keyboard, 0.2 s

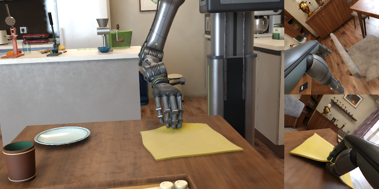R 100 338 1103, 8 90 -43, 18 -44 -88, 9, tips 18 38 148, 25 64 150, 5 65 149, -15 65 145, -33 69 130. L 749 170 915, 0 100 0, -5 0 100, 114, tips 18 13 147, 25 -124 148, 5 -124 149, -15 -125 145, -33 -123 122. Camera 368, -1 21 98, 100 4 0

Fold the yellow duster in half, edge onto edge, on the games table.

R> f1 w1 x9 thumb -1 3 0 index 0 -3 -1 middle 0 -3 0 ring 0 -3 0 little 0 -4 0
